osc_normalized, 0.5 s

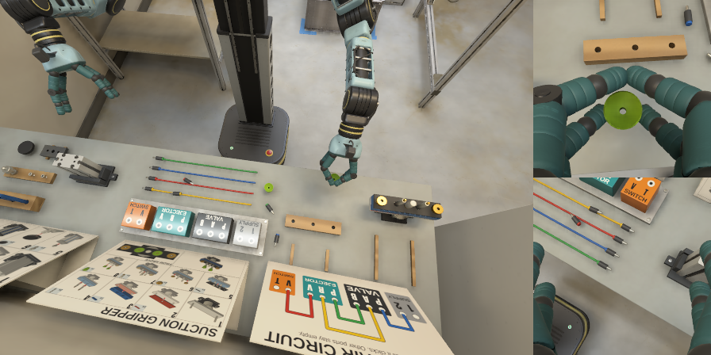R 447 -301 286, 58 34 -74, 50 -87 0, 112, tips 19 -66 131, 19 66 131, -19 66 131, -19 -66 131. L 527 393 148, 70 -6 -71, -8 -100 1, 0, tips 19 9 127, 19 -4 125, -19 -17 130, -19 19 131. Base. Camera 776 259 803, -33 -9 -94, -16 99 -4

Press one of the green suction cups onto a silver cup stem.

[0.000, 0.002, 0.001, 0.000, 0.000, 0.000, -1.00, 0.000, 0.000, 0.000, 0.000, 0.000, 0.000, 0.000, 0.000, 0.000, 0.000, 0.000, 0.000, -0.103, 0.797, 0.175, -0.001, -0.005, 0.436, 1.00, 0.000, 0.000, 0.000, 0.000, 0.000, 0.000, 0.000, 0.000, 0.000, 0.000, -0.006, 0.000, 0.000, 0.000, 0.000]
